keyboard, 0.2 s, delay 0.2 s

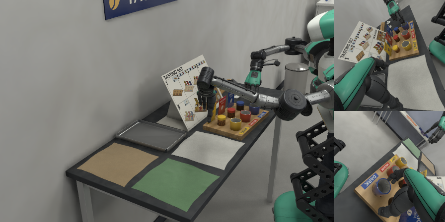R 440 757 1775, -1 100 0, -38 0 -93, 74, tips 15 2 125, 24 91 126, 6 91 126, -10 40 66, -21 40 59. L 160 654 1374, 0 100 0, -16 0 -99, 96, tips 15 12 123, 21 -106 124, 4 -106 125, -13 -107 122, -28 -104 102. Base. Camera 1676, -1 42 91, 100 3 0

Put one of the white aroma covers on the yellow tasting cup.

R> d6 r2 w27 e2 x15 thumb 0 9 0 index 0 -11 0 middle 0 -11 0
